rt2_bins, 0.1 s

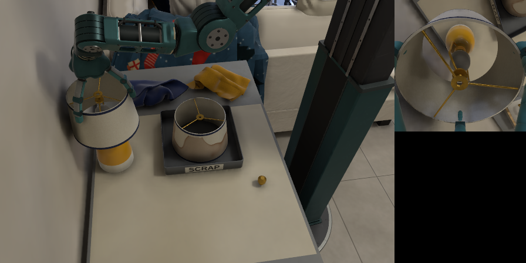R 612 -61 278, 0 0 -100, -37 93 0, 148, tips 0 -88 149, 76 44 150, -77 45 149. Base. Camera 544 673 921, -18 -64 -75, -96 27 0

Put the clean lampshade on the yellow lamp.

0 128 128 126 128 128 128 5 128 128 128 128 128 127 128 128 128 128 128 128
